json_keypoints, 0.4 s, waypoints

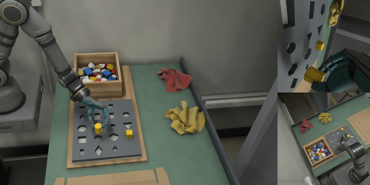R 416 -157 98, -2 -84 -54, 100 -2 -1, 22, tips 14 22 104, 18 56 105, 4 56 105. Base. Camera 421 -851 897, 15 72 -67, 99 -16 5
{"arm": {"points": [418.5, -56.6, 162.6, 394.9, -156.9, 97.7, 436.6, -157.8, 97.3], "thumb": [13.8, 21.7, 104.2], "index": [18.2, 55.7, 105.4], "middle": [3.9, 56.5, 105.1]}, "base": [0.0, 0.0, 0.000]}

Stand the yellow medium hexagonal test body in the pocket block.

{"arm": {"points": [414.9, -58.9, 134.5, 396.0, -161.0, 72.9, 423.0, -162.2, 72.6], "thumb": [12.8, 28.7, 103.2], "index": [17.1, 49.2, 103.9], "middle": [3.9, 54.3, 104.3]}}
